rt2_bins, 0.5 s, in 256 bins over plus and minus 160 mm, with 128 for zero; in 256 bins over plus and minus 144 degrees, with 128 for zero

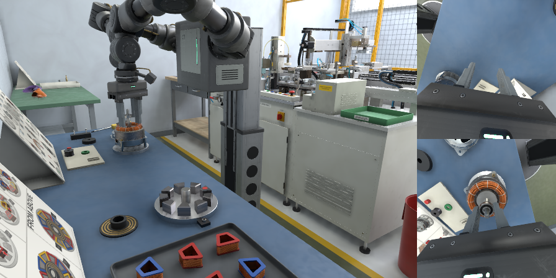R 405 19 142, 0 0 -100, -99 17 0, 30. L 440 270 174, 1 0 -100, 89 46 1, 50. Base. Camera 596 1175 390, -40 -87 -30, -91 42 -1

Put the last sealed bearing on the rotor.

0 127 128 125 128 128 128 255 128 128 128 128 128 128 140 128 128 128
